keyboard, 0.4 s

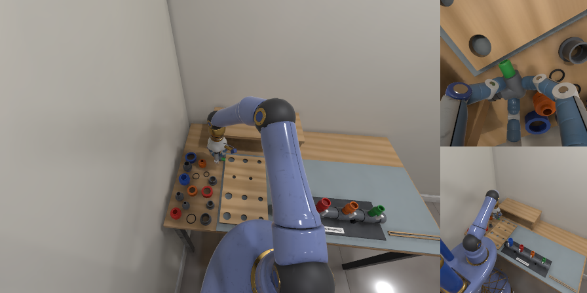R -13 778 546, 0 100 0, -91 1 -42, 23, tips 0 -20 145, 18 10 146, -15 9 144. Base. Camera 843, 0 79 62, 100 0 0

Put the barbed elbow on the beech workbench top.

> a24 f40 w11 q3 x15
